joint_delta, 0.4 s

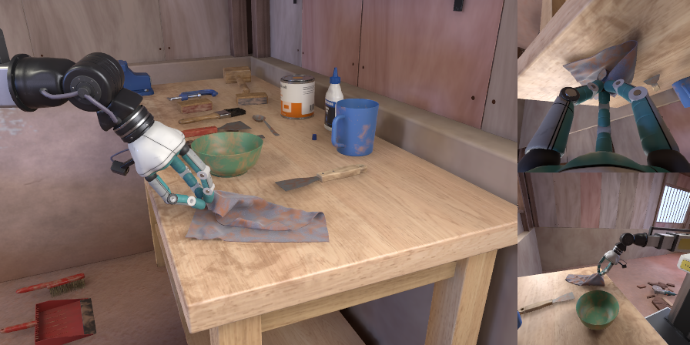R joints 22 55 55 8 -57 -49, 697 -227 57, 55 -9 -83, 77 44 47, 2, tips 0 -9 148, 8 4 147, -7 5 148. Torso joints 661. Camera 575 -876 378, 30 87 -39, 94 -34 -3

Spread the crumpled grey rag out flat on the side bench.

R511515516450413507498t500510495i491495495m512492494
